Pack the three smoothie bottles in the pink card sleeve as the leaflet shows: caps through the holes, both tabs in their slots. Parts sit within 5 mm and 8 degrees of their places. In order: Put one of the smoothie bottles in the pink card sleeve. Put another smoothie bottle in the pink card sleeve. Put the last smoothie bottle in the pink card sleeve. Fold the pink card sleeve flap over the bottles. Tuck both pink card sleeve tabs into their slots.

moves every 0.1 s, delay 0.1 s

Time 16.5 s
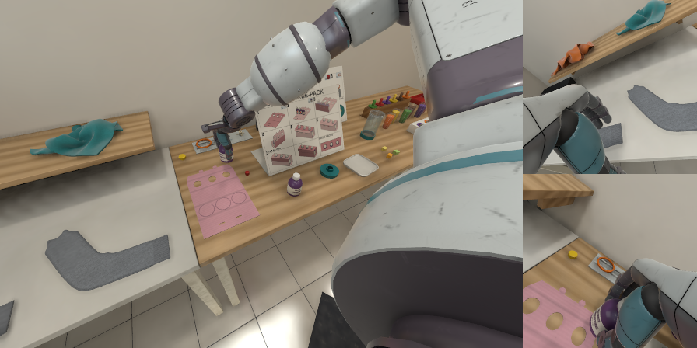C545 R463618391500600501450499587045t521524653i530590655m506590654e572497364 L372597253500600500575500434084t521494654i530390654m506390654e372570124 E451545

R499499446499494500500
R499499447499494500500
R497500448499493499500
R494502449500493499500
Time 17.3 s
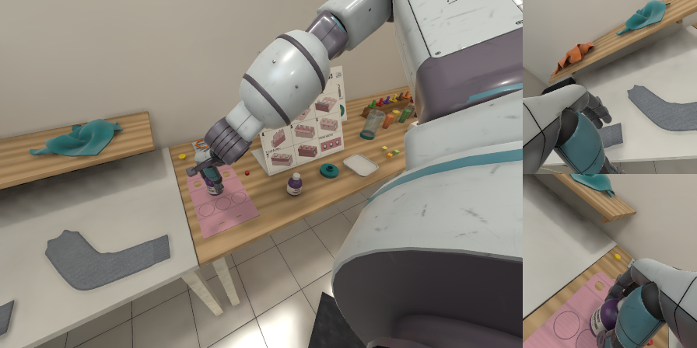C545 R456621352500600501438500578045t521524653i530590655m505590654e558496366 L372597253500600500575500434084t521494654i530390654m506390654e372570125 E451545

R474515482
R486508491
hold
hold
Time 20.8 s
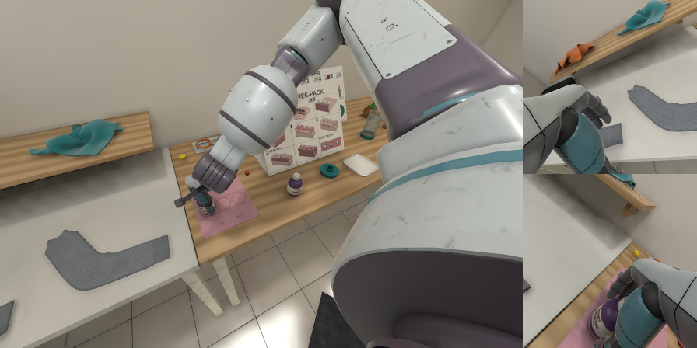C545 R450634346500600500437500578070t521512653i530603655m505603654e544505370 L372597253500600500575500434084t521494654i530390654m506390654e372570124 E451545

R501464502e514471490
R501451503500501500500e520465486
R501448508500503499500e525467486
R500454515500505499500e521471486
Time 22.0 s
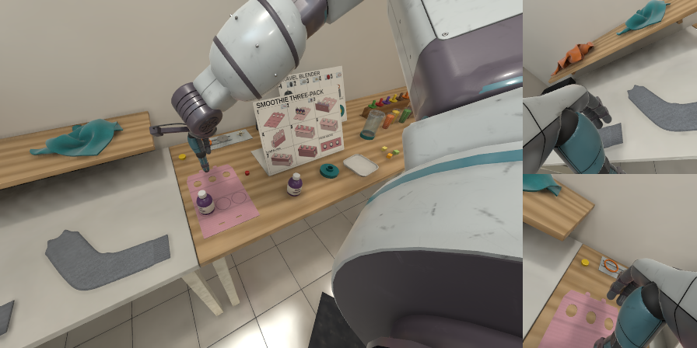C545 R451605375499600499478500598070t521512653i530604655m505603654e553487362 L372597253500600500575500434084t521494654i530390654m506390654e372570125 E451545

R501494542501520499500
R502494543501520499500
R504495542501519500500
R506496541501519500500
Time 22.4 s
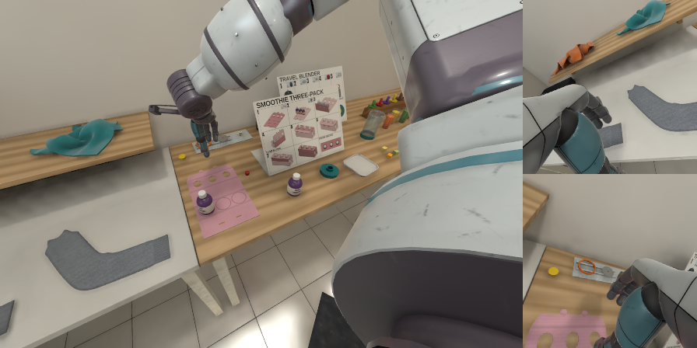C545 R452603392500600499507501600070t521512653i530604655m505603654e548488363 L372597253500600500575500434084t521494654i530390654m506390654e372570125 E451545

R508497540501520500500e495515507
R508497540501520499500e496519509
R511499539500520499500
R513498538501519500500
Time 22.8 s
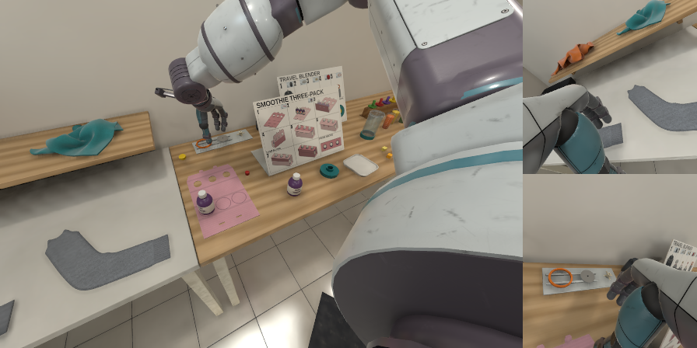C545 R455601408500600500534500594070t521512653i530604655m505603654e546493365 L372597253500600500575500434084t521494654i530390654m506390654e372570124 E451545

R516500536501518500500
R518500537501517500500
R522502539500515499500
R527504540500512499500
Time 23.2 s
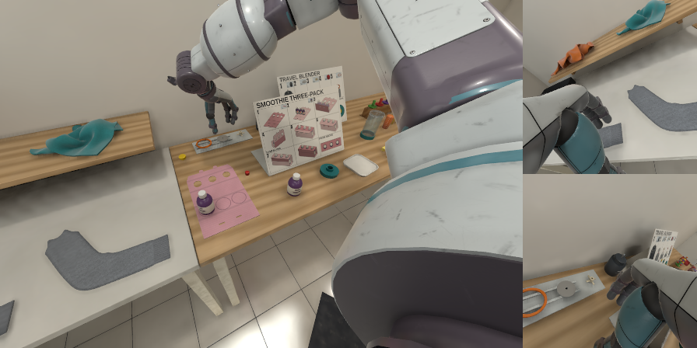C545 R462601424499600500556501583070t521512653i530604655m505603654e545496367 L372597253500600500575500434084t521494654i530390654m506390654e372570125 E451545

R532505539501511500500
R535504535501511500500
R537505532501511500500
R538506530501510500500
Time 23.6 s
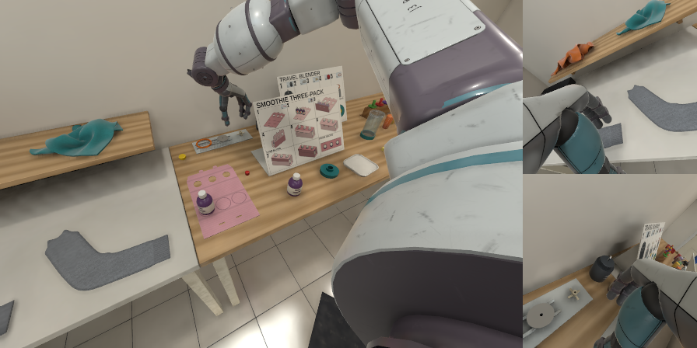C545 R475603439500600499569501572070t521512653i530604655m505603654e548500368 L372597253500600500575500434084t521494654i530390654m506390654e372570124 E451545

R540507530501510500500
R541508531500510499500
R540508530500511499500
R540509529501511500500
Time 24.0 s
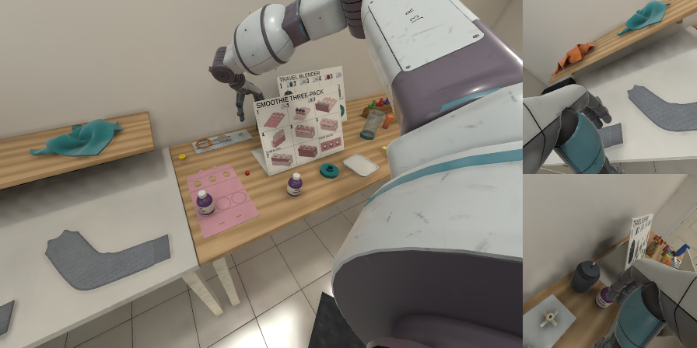C545 R491606451500600499579501562070t521512653i530604655m505603654e553505370 L372597253500600500575500434084t521494654i530390654m506390654e372570124 E451545

R541508528501510500500
R540507527501509500500
R526503517500506500500
hold
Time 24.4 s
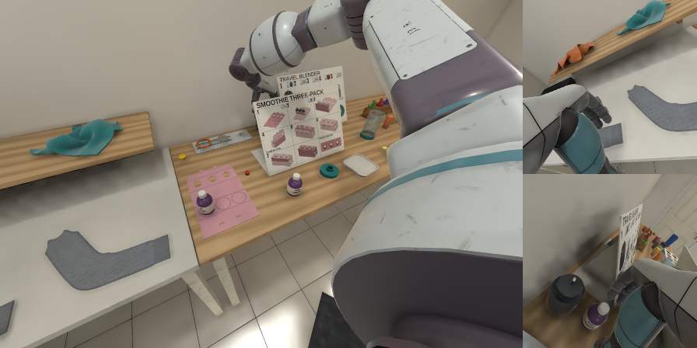C545 R507609462499600500586501550070t521512653i530604655m505603654e557510371 L372597253500600500575500434084t521494654i530390654m506390654e372570124 E451545

R499499500
R498500500501500499500
hold
R504506502t500505500i499497500m500497500
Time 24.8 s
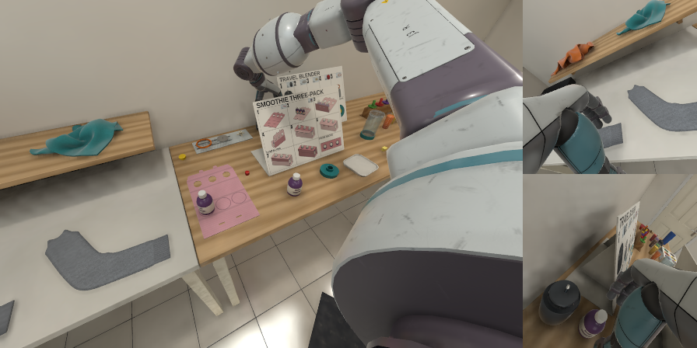C545 R508609463500600500587500549071t521512653i530604655m505603654e556510371 L372597253500600500575500434084t521494654i530390654m506390654e372570125 E451545

R511515506t500507500i499493500m500493500
R515523507i500490500m500494500
R513526506t500504500i500495500m500495500
R509524504t500503500i500496500m500495500
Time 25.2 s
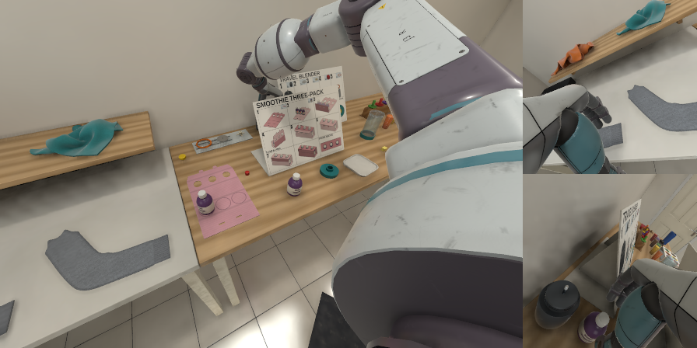C545 R512615465500600500587500549057t521519653i530596655m505597654e557514372 L372597253500600500575500434084t521494654i530390654m506390654e372570124 E451545

R504521502t500503500
R501515500t500499500i500499500m501500500
R500507499t500504500i500496500m500499500
Rt500501500i500499500
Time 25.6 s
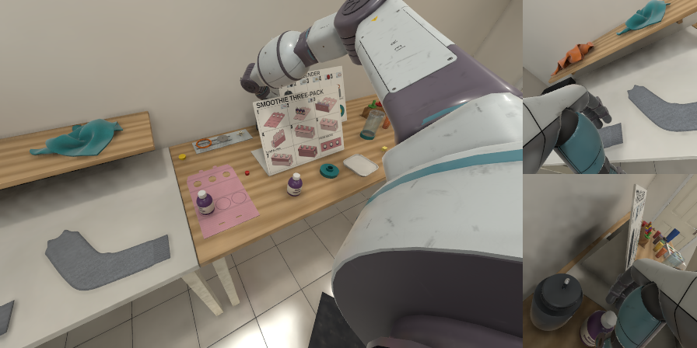C545 R514623465500600500587500549053t522520653i530594655m506594654e556517372 L372597253500600500575500434084t521494654i530390654m506390654e372570124 E451545

Rt500503500i500498500
R500500500t500501500i500501500
Ri500498500m500498500
Rt500504500i500494500m500495500
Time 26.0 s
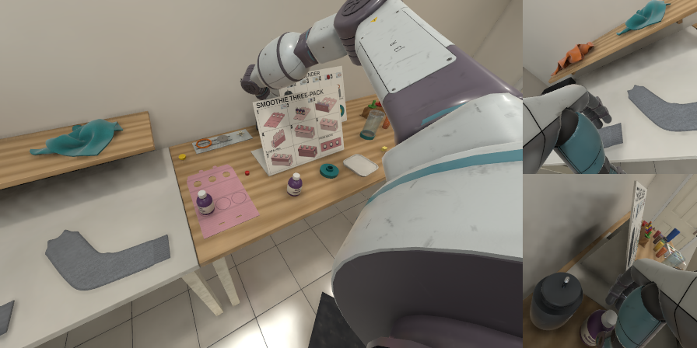C545 R514623465500600500587500549049t522523653i530592655m506593654e556517372 L372597253500600500575500434084t521494654i530390654m506390654e372570124 E451545

Rt500508500i500491500m500492500
Rt500510500i500489500m500490500
Rt500511500i500489500m500489500
Rt500511500i500494500m500489500
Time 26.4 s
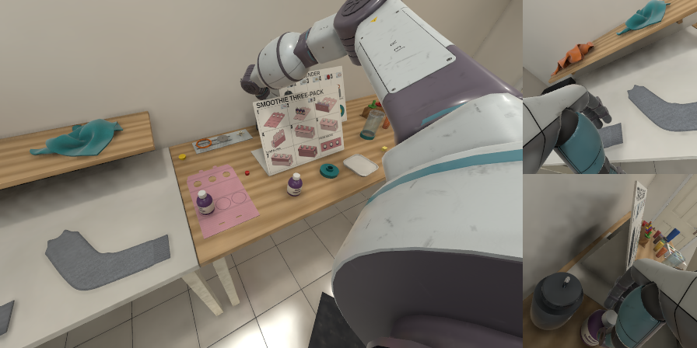C545 R514623465500600500587500549027t522533653i530579655m506581655e556517372 L372597253500600500575500434084t521494654i530390654m506390654e372570125 E451545

Rt500510500i500494500m500495500
Rt500497500i500498500m500495500
Rt500502498i500495498m500499499
Rt501510497i500491497m500497499
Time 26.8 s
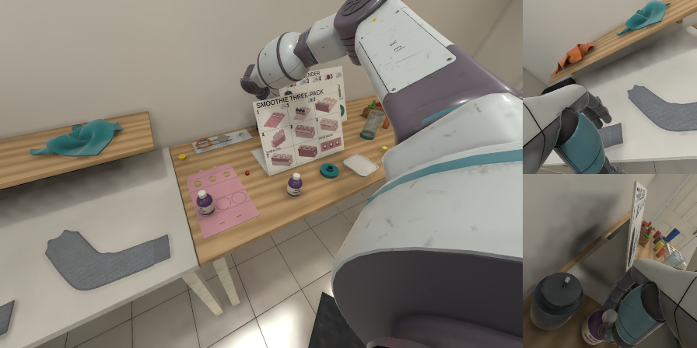C545 R514623465500600500587500549020t521535653i530576655m506575655e556516372 L372597253500600500575500434084t521494654i530390654m506390654e372570125 E451545

Rt502519495i500488496m500496498
Rt502519495
R499497500t502519495i499487496m501495498
R497485498
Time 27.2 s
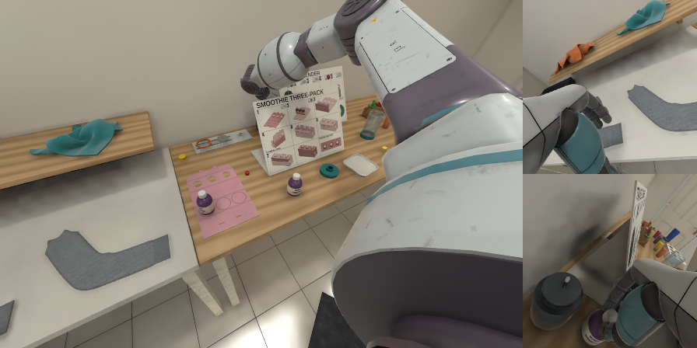C545 R514623465500600500587500549016t521538653i530576655m505574654e556516372 L372597253500600500575500434084t521494654i530390654m506390654e372570124 E451545

R493472495i499486496m501494498
R485465490500498500500
R478468484500496500500
R466478478500493500500
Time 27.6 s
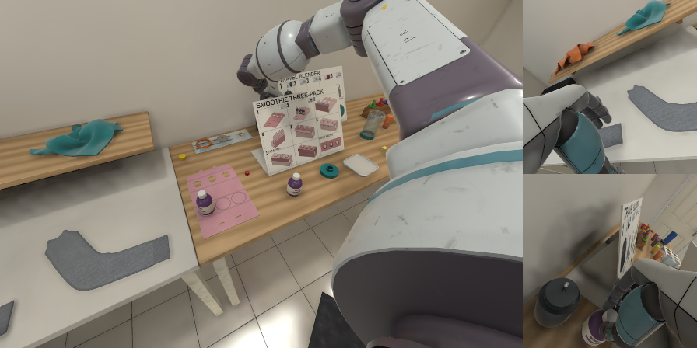C545 R508611462500600500586500552016t521538653i530575655m506574654e558510371 L372597253500600500575500434084t521494654i530390654m506390654e372570125 E451545

R458488474500491500500
R452495471499490499500
R451496469499489500500
R452496468499489500500
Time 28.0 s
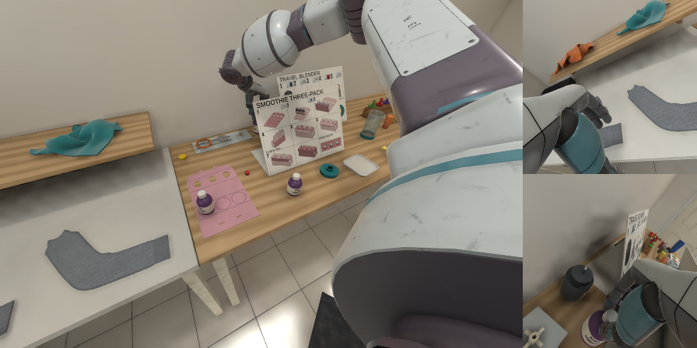C545 R490608450500600500578500563016t521538653i530575655m506574654e552505369 L372597253500600500575500434084t521494654i530390654m506390654e372570124 E451545

R454496467500489500500
R457497464500489500500
R459498462500489501500
R462499458499489501500
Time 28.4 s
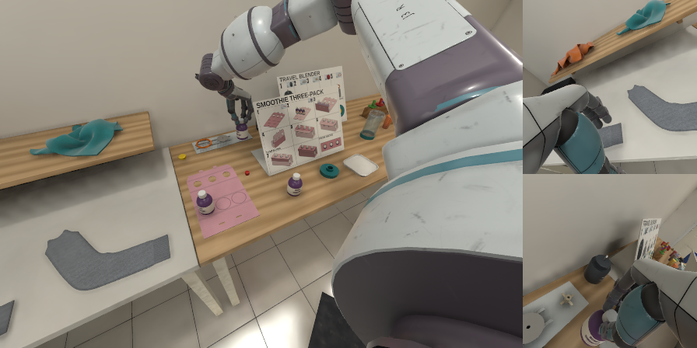C545 R472607436500600501567499574016t521538653i530575655m506574654e545500368 L372597253500600500575500434084t521494654i530390654m506390654e372570125 E451545

R467499456499487500500
R475500458499485500500t503518495
R483500463499483500500e509495498
R491500466499481501500e517497499
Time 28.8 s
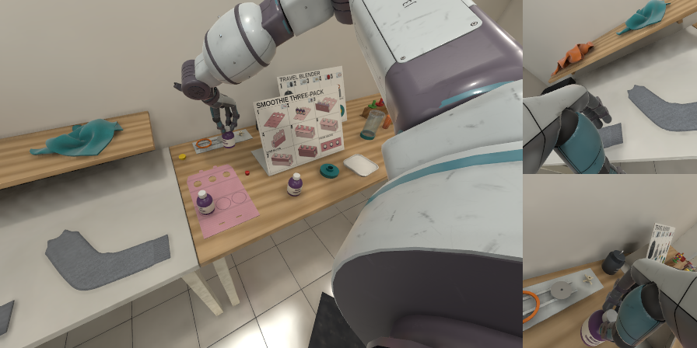C545 R461607420501600501550499586016t522538653i530575655m506574654e544497367 L372597253500600500575500434084t521494654i530390654m506390654e373570125 E451545

R495499466499480501500
R496498464500481501500
R498500461500481500500
R501501460499481500500
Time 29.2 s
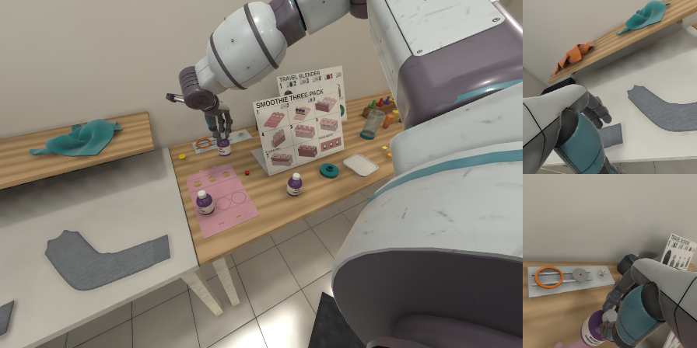C545 R459607405500600501525499597016t522538653i530575655m506574654e551494366 L372597253500600500575500434084t521494654i530390654m506390654e372570124 E451545

R504501460499480500500
R507502460499481500500
R507501460499481500500
R507502460499481500500
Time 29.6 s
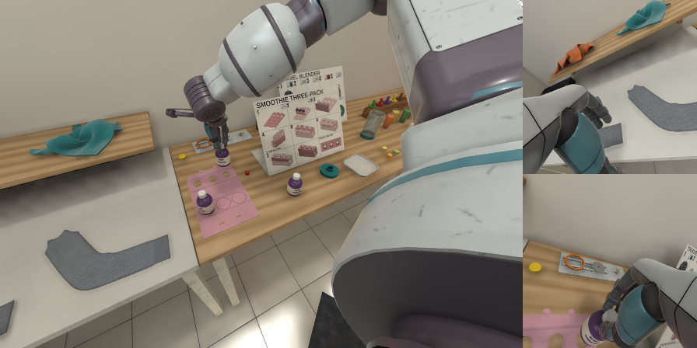C545 R461608388501600501498499600016t522538653i530575655m506574654e561494365 L372597253500600500575500434084t521494654i530390654m506390654e372570124 E451545

R505502460499480501500
R505503460499481500500
R505504460499482500500
R505507460499486500500
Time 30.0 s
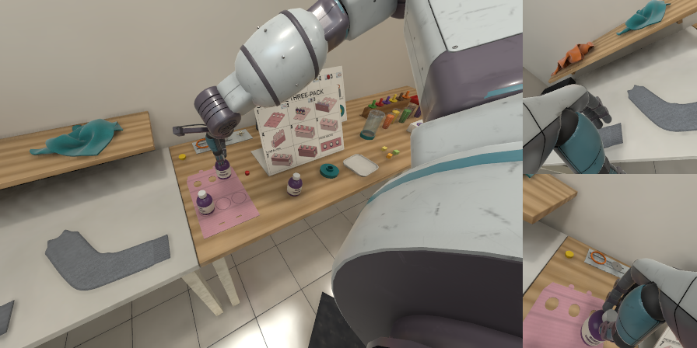C545 R463609372500600501471500596016t522538653i530575655m506574654e569495364 L372597253500600500575500434084t521494654i530390654m506390654e372570124 E451545

R504510461499491500500
R503514462499496500500
R501515465
R501511477
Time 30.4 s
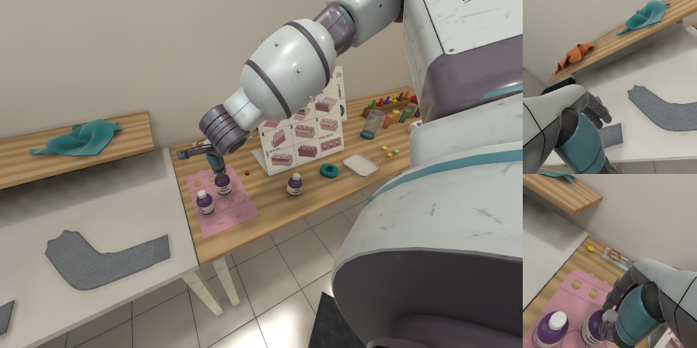C545 R465614357500600500463500593016t522538653i530575655m506574654e566497365 L372597253500600500575500434084t521494654i530390654m506390654e372570125 E451545

R500504491500500500500
hold
hold
Rt504518495m500494497
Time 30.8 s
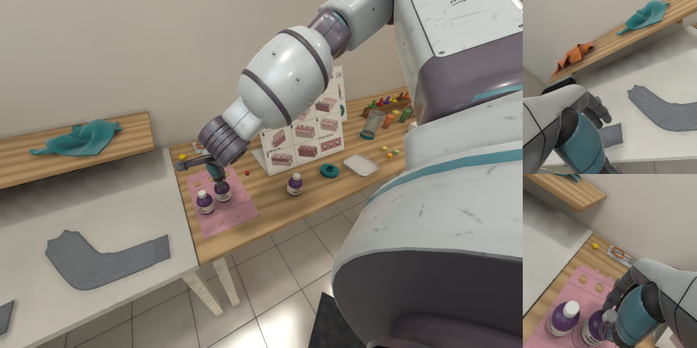C545 R464615354500600500463500593016t522538653i530575655m506574654e564497366 L372597253500600500575500434084t521494654i530390654m506390654e372570124 E451545

R499503500
R497510498
R497515498
R497514498
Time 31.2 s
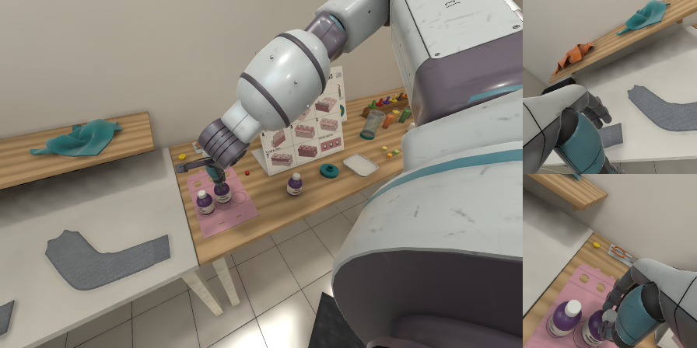C545 R464619354500600500463500593015t523538653i530575655m506573654e561499367 L372597253500600500575500434084t521494654i530390654m506390654e372570125 E451545

R499510499
R500508500
R501506500
hold
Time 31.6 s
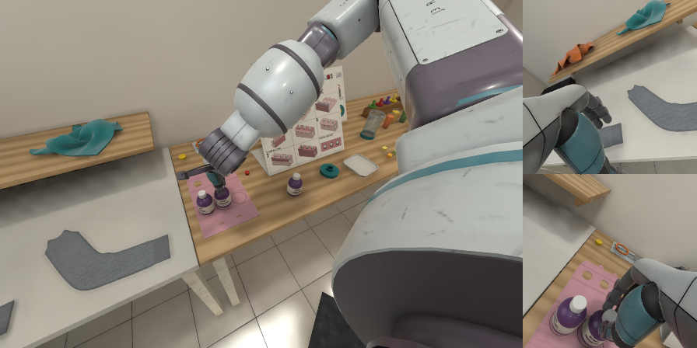C545 R464622354500600500463500593015t523538653i530575655m506573654e559501368 L372597253500600500575500434084t521494654i530390654m506390654e372570125 E451545

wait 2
R500498500t502518495i499486495m501495498
R500496500
R499495499
R499496498
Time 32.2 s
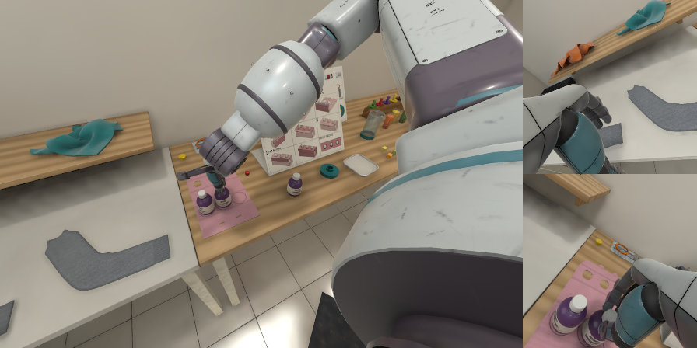C545 R464622354500600500463500593016t523538653i530575655m506573654e559500367 L372597253500600500575500434084t521494654i530390654m506390654e372570124 E451545

R499498498
hold
hold
R500499500
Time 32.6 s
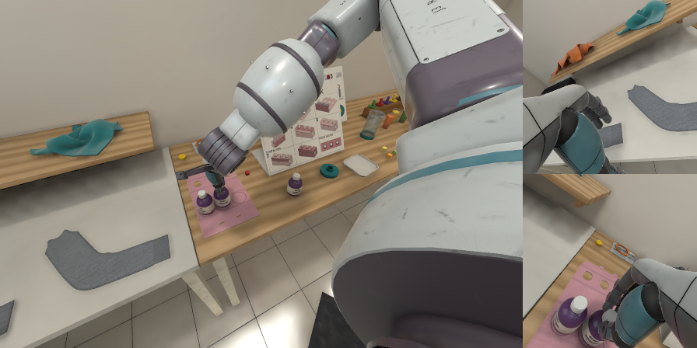C545 R463621353500600500463500593016t523538653i530575655m506573654e559500367 L372597253500600500575500434084t521494654i530390654m506390654e372570124 E451545

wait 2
R499501499
R498502499t501518495
R498504500
R499504501
